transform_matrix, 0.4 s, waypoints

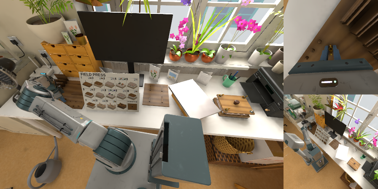R 658 -322 24, 0 0 -100, 77 -63 0, 15. Base. Head -80 53. Camera -64 77 773, 10 -60 -80, -99 -17 0
matrix: 0.632 0.775 -0.004 0.658 0.775 -0.632 0.002 -0.322 0.000 -0.004 -1.000 0.024; gripper: 0.015
base: 0.000 0.000 0.000
head: -1.400 0.919

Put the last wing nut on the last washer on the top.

matrix: 0.535 0.845 0.000 0.539 0.845 -0.535 -0.005 -0.278 -0.004 0.003 -1.000 0.099; gripper: 0.000
